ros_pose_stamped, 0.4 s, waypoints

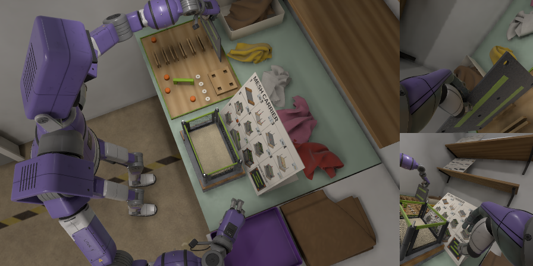R 517 -260 235, 14 53 -84, 60 63 50, 34, tips 15 23 124, 24 71 125, 6 71 125, -10 40 66. L 515 598 194, -9 34 -94, -96 -29 -1, 0, tips 15 -38 123, 25 -52 124, 6 -52 125, -10 -40 61. Base. Camera 454 -413 1414, -2 35 -94, 100 -8 -5
right_pose: {position: {x: 0.5165, y: -0.2603, z: 0.2352}, orientation: {x: -0.324, y: -0.902, z: -0.285, w: 0.024}}
right_gripper: {position: 0.0336}
right_thumb: {thumb_x: 0.0152, thumb_y: 0.0226, thumb_z: 0.1240}
right_index: {index_x: 0.0236, index_y: 0.0710, index_z: 0.1253}
right_middle: {middle_x: 0.0061, middle_y: 0.0714, middle_z: 0.1253}
right_ring: {ring_x: -0.0101, ring_y: 0.0403, ring_z: 0.0659}
left_pose: {position: {x: 0.5154, y: 0.5979, z: 0.1939}, orientation: {x: -0.790, y: 0.587, z: 0.140, w: 0.108}}
left_gripper: {position: 0.0000}
left_thumb: {thumb_x: 0.0154, thumb_y: -0.0381, thumb_z: 0.1233}
left_index: {index_x: 0.0249, index_y: -0.0515, index_z: 0.1244}
left_middle: {middle_x: 0.0062, middle_y: -0.0516, middle_z: 0.1251}
left_ring: {ring_x: -0.0098, ring_y: -0.0404, ring_z: 0.0608}
base: {forward: 0.0000, left: 0.0000, turn_left: 0.000}

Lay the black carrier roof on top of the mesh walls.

right_pose: {position: {x: 0.5165, y: -0.2602, z: 0.2354}, orientation: {x: -0.324, y: -0.902, z: -0.285, w: 0.024}}
right_gripper: {position: 0.0337}
right_thumb: {thumb_x: 0.0153, thumb_y: 0.0217, thumb_z: 0.1242}
right_index: {index_x: 0.0237, index_y: 0.0707, index_z: 0.1253}
right_middle: {middle_x: 0.0063, middle_y: 0.0709, middle_z: 0.1253}
right_ring: {ring_x: -0.0100, ring_y: 0.0405, ring_z: 0.0658}
left_pose: {position: {x: 0.5152, y: 0.5982, z: 0.1993}, orientation: {x: -0.790, y: 0.589, z: 0.137, w: 0.102}}
left_gripper: {position: 0.0004}
left_thumb: {thumb_x: 0.0210, thumb_y: -0.0777, thumb_z: 0.0999}
left_index: {index_x: 0.0183, index_y: -0.0333, index_z: 0.1149}
left_middle: {middle_x: 0.0045, middle_y: -0.0309, middle_z: 0.1123}
left_ring: {ring_x: -0.0098, ring_y: -0.0414, ring_z: 0.0572}
base: {forward: -0.0008, left: -0.0002, turn_left: 0.000}
